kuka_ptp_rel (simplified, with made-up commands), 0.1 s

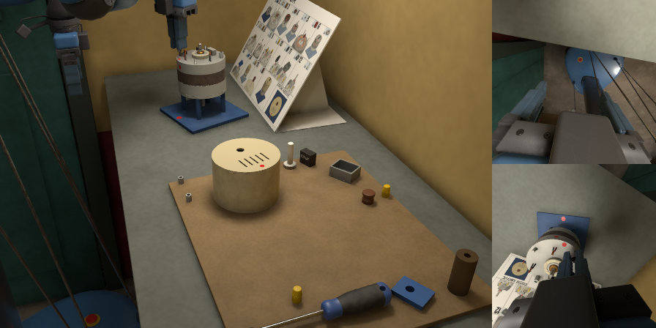R joints -54 36 67 0 -104 -163, 414 235 1039, 0 0 -100, -60 80 0, 9. L joints -3 -47 140 0 -94 3, 161 211 977, 0 0 -100, 0 -100 0, 94. Torso joints 829. Base. Camera 246 -959 1406, 23 83 -51, 96 -28 -1

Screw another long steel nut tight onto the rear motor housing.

R: PTP_REL {A1 -0.02, A2 -0.04, A3 0.34, A4 0.00, A5 -0.28, A6 0.02}
R: GRIP(0.3)
L: PTP_REL {A1 -0.17, A2 -0.04, A3 0.03, A4 -0.01, A5 0.03, A6 0.17}
